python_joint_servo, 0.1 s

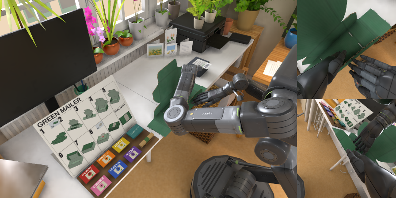R joints -9 11 -21 132 14 -75 -11, 314 -73 759, 7 5 -100, 79 60 9, 29, tips 56 104 74, 27 143 97, 5 153 102, -17 144 98, -40 123 85. L joints 64 17 -75 91 66 -97 69, 381 8 802, -66 0 -75, -75 0 66, 30, tips 55 -104 74, 27 -144 97, 4 -154 102, -18 -145 97, -40 -123 85. Torso joints 271. Base. Camera 52 760 1609, 48 -54 -69, -76 -65 -2
right.servo_j([-0.162, 0.192, -0.371, 2.302, 0.242, -1.307, -0.184])
right.gripper.move(0.029)
right.move_thumb(0.056, 0.104, 0.074)
right.move_index(0.027, 0.143, 0.097)
right.move_middle(0.005, 0.153, 0.102)
right.move_ring(-0.017, 0.144, 0.098)
right.move_little(-0.040, 0.123, 0.085)
left.servo_j([1.111, 0.291, -1.302, 1.581, 1.153, -1.697, 1.204])
left.gripper.move(0.030)
left.move_thumb(0.055, -0.104, 0.074)
left.move_index(0.027, -0.144, 0.097)
left.move_middle(0.004, -0.154, 0.102)
left.move_ring(-0.018, -0.145, 0.097)
left.move_little(-0.040, -0.123, 0.085)
torso.move(0.271)
base.move(0.000, 0.000, 0.000)

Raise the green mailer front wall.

right.servo_j([-0.091, 0.180, -0.402, 2.291, 0.211, -1.410, -0.127])
right.gripper.move(0.030)
right.move_index(0.027, 0.143, 0.096)
right.move_ring(-0.018, 0.145, 0.097)
left.servo_j([1.095, 0.278, -1.298, 1.523, 1.211, -1.713, 1.171])
left.gripper.move(0.015)
left.move_thumb(0.056, -0.104, 0.074)
left.move_index(0.027, -0.143, 0.097)
left.move_middle(0.004, -0.134, 0.118)
torso.move(0.270)
